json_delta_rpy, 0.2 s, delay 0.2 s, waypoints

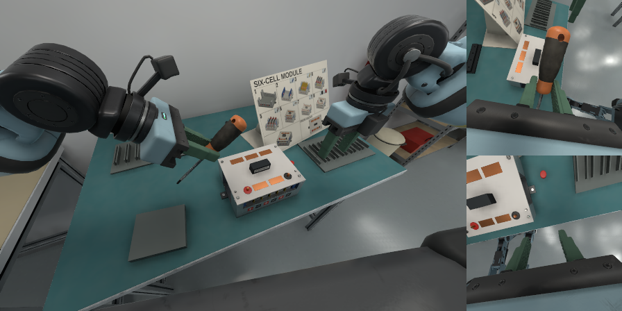R 415 -295 210, -1 0 -100, 20 -98 0, 52. L 412 2 256, 15 -70 -70, -98 -22 1, 26. Base. Head -9 47. Camera 185 -11 477, 67 -10 -73, -15 -99 0

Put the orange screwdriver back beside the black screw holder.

{"right": {"position": {"x": 0.5, "y": -0.4, "z": -0.3}}, "left": {"position": {"x": 0.5, "y": -0.5, "z": 0.0}, "rotation": {"roll": 0.0, "pitch": -0.1, "yaw": 0.1}, "grip": 0.00}, "base": {"forward": 32.0, "left": -23.2, "turn_left": -6.3}}
